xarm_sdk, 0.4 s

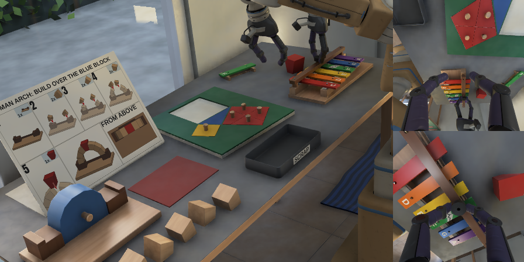R 399 -83 82, 0 -1 -100, 78 -63 1, 23, tips 0 -20 146, 0 20 146. L 400 210 183, -2 -29 -96, 100 -8 0, 41, tips 0 29 146, 0 -29 146. Base. Camera -377 1477 749, 58 -67 -46, -79 -60 -13
right.set_servo_cartesian([398.6, -82.5, 81.9, 179.6, 0.1, 51.3])
right.set_gripper_position(153)
right.move_thumb(0.0, -19.7, 145.5)
right.move_index(0.0, 19.6, 146.3)
left.set_servo_cartesian([400.2, 210.0, 182.6, -180.0, 16.8, 85.6])
left.set_gripper_position(278)
left.move_thumb(0.0, 29.2, 146.0)
left.move_index(0.0, -28.6, 146.3)
base.move(0.0, 0.0, 0.0)

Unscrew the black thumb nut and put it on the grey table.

right.set_servo_cartesian([398.5, -82.9, 84.5, 179.6, -0.2, 44.9])
right.set_gripper_position(204)
right.move_thumb(0.0, -24.5, 145.5)
right.move_index(0.0, 24.3, 146.6)
left.set_servo_cartesian([400.1, 210.3, 182.5, -180.0, 16.8, 85.6])
left.set_gripper_position(281)
left.move_thumb(0.0, 29.4, 145.5)
left.move_index(0.0, -28.9, 146.3)
base.move(0.1, 0.0, 0.0)
